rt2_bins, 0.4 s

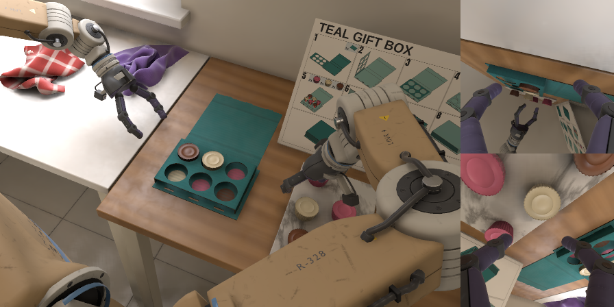R 520 -274 75, 18 26 -95, -81 58 0, 64, tips 0 -41 146, 0 40 146. L 495 117 43, -7 -78 -63, 94 15 -29, 93, tips 0 55 146, 0 -55 147. Base. Camera 17 -355 710, 58 30 -76, 53 -85 6

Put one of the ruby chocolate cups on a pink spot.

0 136 66 128 128 128 128 125 128 128 128 128 128 128 128 128 128 128 128 128 65 128 128 128 128 128 128 128 128 128
